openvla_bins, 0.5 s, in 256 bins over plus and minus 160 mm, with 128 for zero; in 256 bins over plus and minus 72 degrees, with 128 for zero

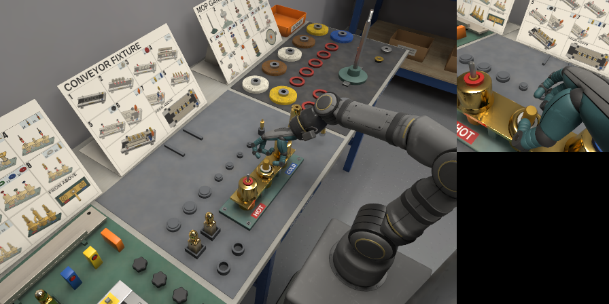R 98 28 915, -27 91 32, -84 -39 39, 22, tips 13 15 91, 14 64 92, 5 36 62. Base. Camera 779, -1 -69 -72

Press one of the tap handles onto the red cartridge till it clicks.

128 120 118 157 141 115 72 128 128 128 128 128 128 128 128 128 128 128 128
